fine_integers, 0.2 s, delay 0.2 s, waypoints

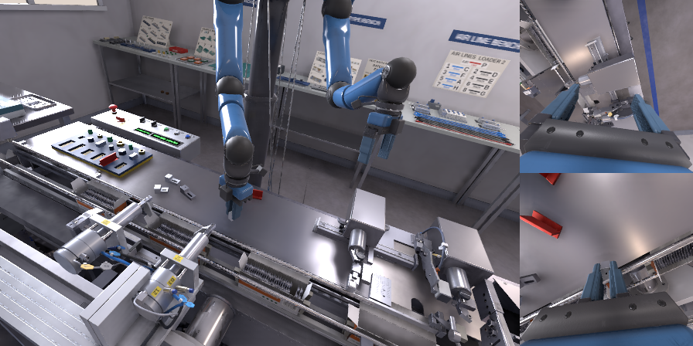R 639 -228 967, 0 0 -100, 83 56 0, 16. L 662 162 1185, 21 -2 -98, -38 92 -10, 94. Base. Camera 1191 -329 1523, -78 23 -58, 20 97 12
63950,-22793,96718,-14723,-27735,26,1573,66162,16181,118456,-5890,28788,-903,9400,0,0,0

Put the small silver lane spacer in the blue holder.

63905,-22854,96730,-14914,-27646,-12,17,66068,16069,118565,-5845,28674,-964,9400,-4836,-6820,4
